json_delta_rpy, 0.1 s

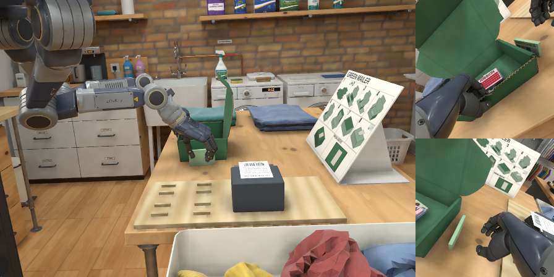R 464 -145 923, 17 20 -97, 74 -67 -1, 30, tips 15 25 125, 21 69 125, 4 70 125, -13 70 121, -27 72 109. L 578 102 912, 5 -4 -100, -71 70 -6, 0, tips 16 -39 124, 22 -52 125, 4 -51 124, -12 -50 122, -27 -50 109. Base. Camera -206 -981 1283, 62 73 -28, 75 -65 -5

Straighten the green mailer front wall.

{"right": {"grip": 0.32}, "left": {"position": {"x": 6.4, "y": 0.5, "z": 0.2}, "rotation": {"roll": -0.2, "pitch": 0.0, "yaw": -0.5}}}
